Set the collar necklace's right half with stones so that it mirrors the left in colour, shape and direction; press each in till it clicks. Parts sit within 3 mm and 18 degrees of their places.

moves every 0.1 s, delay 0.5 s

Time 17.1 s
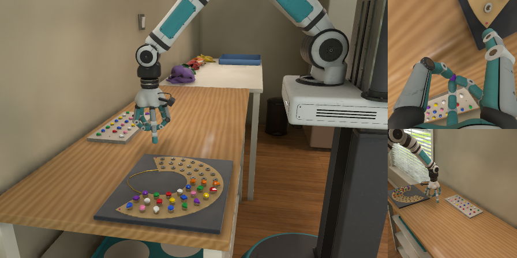C520 R468590497500600500400500510010t500488632i589471645m508511632r492510632l411471645e543457498

R508506471
R506506484
R503504493
R502502497
hold
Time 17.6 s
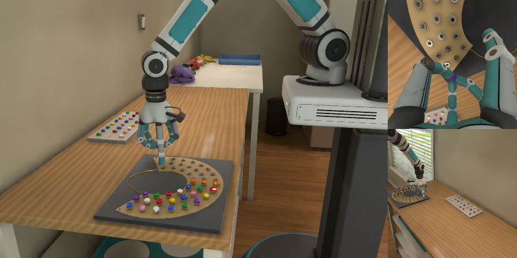C520 R476593466500600500400500510010t500488632i589471645m508511632r492510632l411471645e545457484

hold
R501499501t500509493r506494494
hold
hold
hold
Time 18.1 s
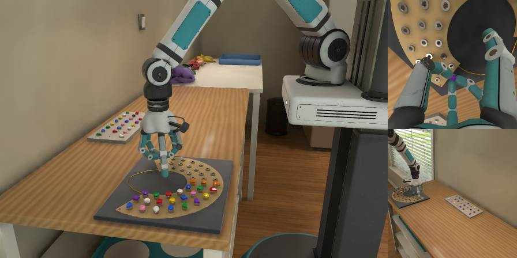C520 R478595458500600500400500510010t500488632i589471645m508511632r492510632l411471645e544458481

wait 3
R504505501t500507495m496494495r505496496
R506511500t500505496m497495496r504498497
R505512500t500503497m498496497r503499498
R502509500t500503498m498497497r502499499
R501507501t500502499m498498498r501500500
R501506501i501500499l499500500
R501505501t500501499i503499499l498500499
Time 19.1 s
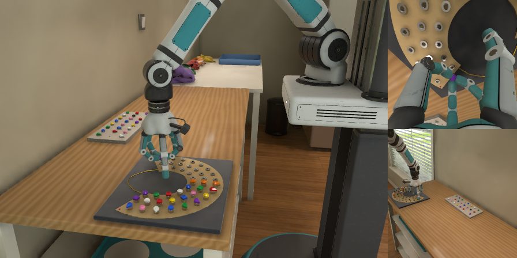C520 R479597459500600500400500510010t500488632i589471645m508511632r493511632l411471645e544458481

R502507501i504499498m499498499l496499498
Ri506498497l495499497
R502506501i507498497l494499497
R502503501i508498496l493498497
R502500501m498499499r500500499l493498496
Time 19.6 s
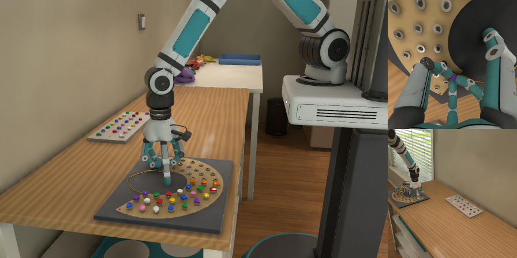C520 R479601458500600500400500510011t500487632i590470644m508511632r493511632l409470644e542461480

R502497501i506499496l495499497
R502492501l497499498
R501489501i503499498
R501487501r500499500
R501491501l499500499
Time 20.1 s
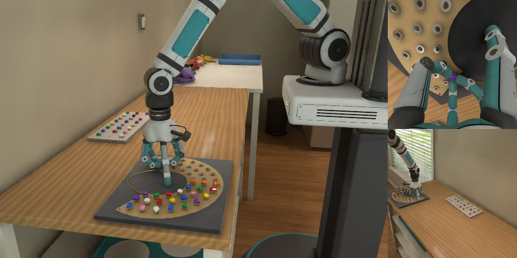C520 R479602458501600500400501510011t500487632i595469642m508511632r493511632l404468641e541461480

hold
hold
hold
hold
hold
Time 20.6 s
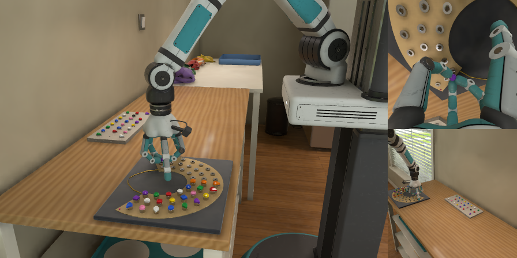C520 R479597458500600500400500510012t500487632i600467639m508512632r492512632l400467639e544458481

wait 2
R501502500
R501505499
R501507499
R501507500
R501506501
R501505501
R501505501
R501505501
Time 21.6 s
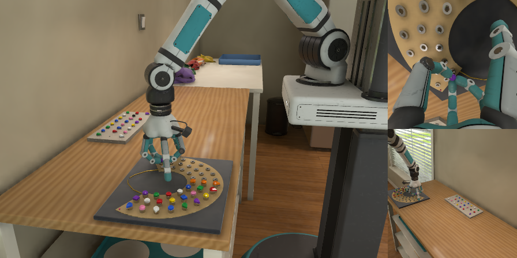C520 R479599458500600500400500510011t500487632i601467639m508512632r492512632l399467638e543459480

R501504501t500501500i501500500m500498499
hold
hold
R501498501
R501495501
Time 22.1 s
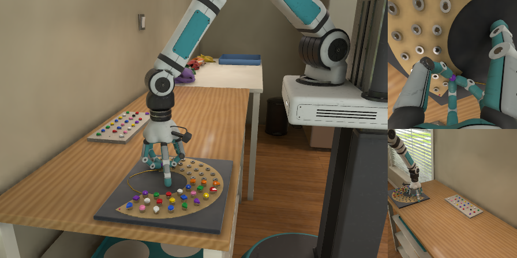C520 R479602458500600500400500510011t500487631i601467639m507511632r492511632l399467638e541461480

R501493501
R501491501i501500499
R501489501r501499499
R501489500i500500499
R501492500t500501499
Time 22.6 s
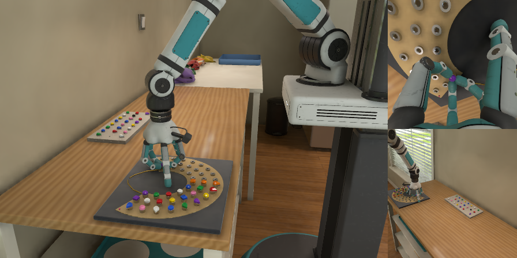C520 R479602458500600499400500510011t500486632i601467639m508511632r492511632l399467638e541461480

R501496501t500500501i511496491m500500501r500500501l488496491
R501498501t500504501m498498501r502497501
hold
Rt500505500m497497500r503496500
Rt500505500m497496500r503496500
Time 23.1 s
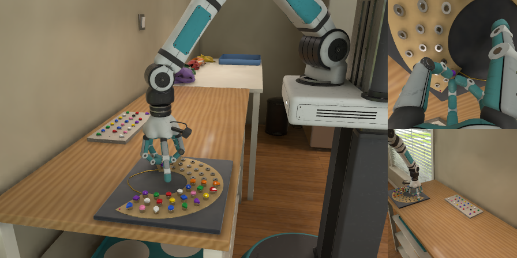C520 R479598458500600500400500510009t500488632i601467638m508510631r493511632l399467638e544459480

R501498502t500497500m500501500r500501499
R499493507t500492500m502505500r498505499
R495488514t500489500m504508499r496508499
R490487526t500491500m504507500
R485488539t500495500r497504500
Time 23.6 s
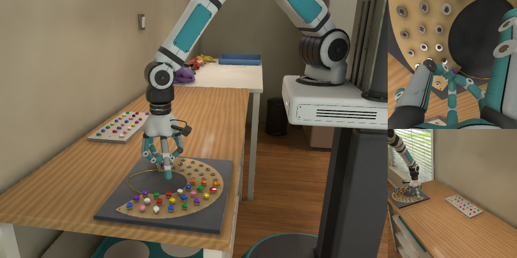C520 R479597458500600500400500510003t500492633i612464630m507508633r493508633l388463630e544459480

R480490551
R477492559
R476494562
R475495563
R475496563
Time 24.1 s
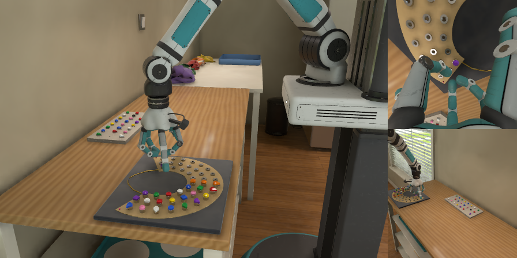C520 R477594464500600500400500510017t500483633i612464629m510513632r490514633l387463629e545457484

R476498562
R476500562
R475501562
R475503563
R476504561
